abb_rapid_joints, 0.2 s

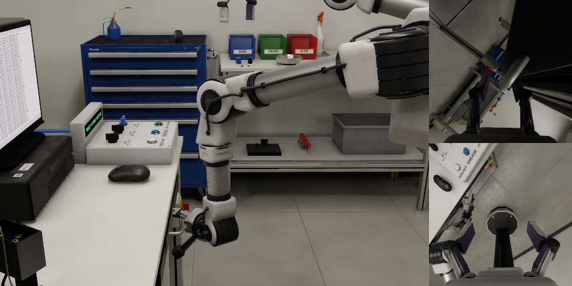R joints 114 -22 3 9 -109 23, 668 8 509, 0 0 -100, 0 -100 0, 96. L joints 78 9 83 -24 77 119, 629 259 -7, 91 -26 -33, 41 41 82, 45. Torso joints 661. Camera -284 1047 625, 67 -67 -32, -71 -71 0
T_ROB_R: MoveAbsJ [113.7,-21.7,2.9,9.0,-109.0,23.0], vmax, fine, tool0;
T_ROB_R: g_MoveTo 96.0;
T_ROB_L: MoveAbsJ [78.0,8.5,83.4,-24.0,76.5,119.4], vmax, fine, tool0;
T_ROB_L: g_MoveTo 45.2;
Set_torso [660.9];

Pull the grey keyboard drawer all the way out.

T_ROB_L: MoveAbsJ [78.1,8.6,83.5,-24.1,76.5,119.5], vmax, fine, tool0;
T_ROB_L: g_MoveTo 5.2;
